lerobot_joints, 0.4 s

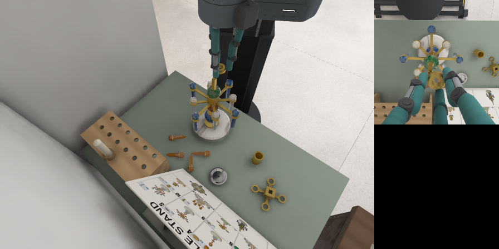R joints -45 82 11 120 -14 56 -66, 401 -61 322, 0 1 -100, -24 97 0, 31. Torso joints 874. Base. Camera 792 -32 706, -48 -17 -86, -21 97 -7
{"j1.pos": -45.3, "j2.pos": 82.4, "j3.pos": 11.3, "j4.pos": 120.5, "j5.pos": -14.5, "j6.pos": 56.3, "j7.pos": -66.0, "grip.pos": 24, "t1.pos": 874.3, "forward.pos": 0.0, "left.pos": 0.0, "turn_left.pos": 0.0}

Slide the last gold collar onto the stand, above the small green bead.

{"j1.pos": -44.3, "j2.pos": 83.7, "j3.pos": 11.6, "j4.pos": 121.4, "j5.pos": -14.5, "j6.pos": 54.7, "j7.pos": -67.4, "grip.pos": 22, "t1.pos": 874.3, "forward.pos": 0.0, "left.pos": 0.0, "turn_left.pos": 0.0}
